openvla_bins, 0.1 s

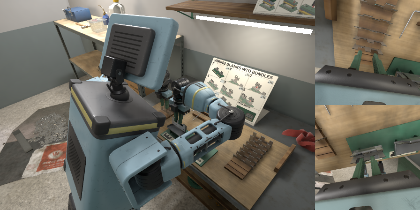R 113 84 1009, 0 84 53, 65 41 -65, 19. L 46 2 1189, 9 80 59, 64 41 -65, 32. Base. Camera 800, -10 -80 -60

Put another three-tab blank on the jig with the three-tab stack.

128 130 130 128 128 128 0 128 131 130 128 128 128 74 128 128 128
